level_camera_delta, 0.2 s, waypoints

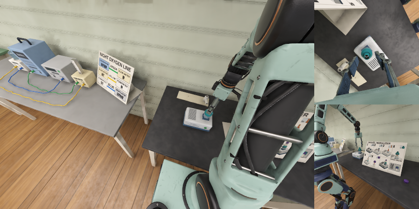R 323 519 383, 1 100 0, -67 0 -75, 62. Base. Camera 708, 0 79 62, 100 0 0

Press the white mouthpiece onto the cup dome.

R502482504500482500500 B500500500
